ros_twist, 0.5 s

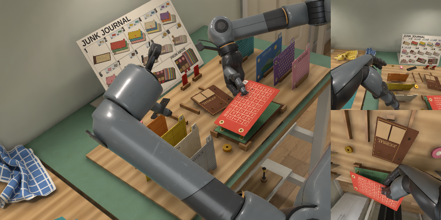R 434 -10 887, -76 64 -16, 8 -15 -99, 0, tips 17 42 123, 24 54 124, 6 52 124, -13 50 120. L 503 377 1087, -2 -61 -79, -98 -12 12, 96, tips 17 13 122, 29 -106 123, 6 -107 125, -18 -107 121. Base. Camera 58 865 1581, 49 -63 -61, -84 -52 -14

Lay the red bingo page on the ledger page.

right_twist: {linear: {x: 0.001, y: 0.000, z: -0.016}, angular: {x: 0.00, y: 0.00, z: 0.00}}
right_gripper: {position: 0.000}
right_thumb: {thumb_x: 0.001, thumb_y: -0.003, thumb_z: 0.002}
right_index: {index_x: 0.000, index_y: 0.000, index_z: 0.000}
right_middle: {middle_x: 0.000, middle_y: 0.000, middle_z: 0.000}
right_ring: {ring_x: 0.000, ring_y: 0.000, ring_z: 0.000}
left_twist: {linear: {x: 0.000, y: 0.000, z: 0.000}, angular: {x: 0.00, y: 0.00, z: 0.00}}
left_gripper: {position: 0.096}
left_thumb: {thumb_x: 0.000, thumb_y: 0.000, thumb_z: 0.000}
left_index: {index_x: 0.000, index_y: 0.000, index_z: 0.000}
left_middle: {middle_x: 0.000, middle_y: 0.000, middle_z: 0.000}
left_ring: {ring_x: 0.000, ring_y: 0.000, ring_z: 0.000}
cmd_vel: {linear: {x: 0.000, y: 0.000}, angular: {z: 0.000}}
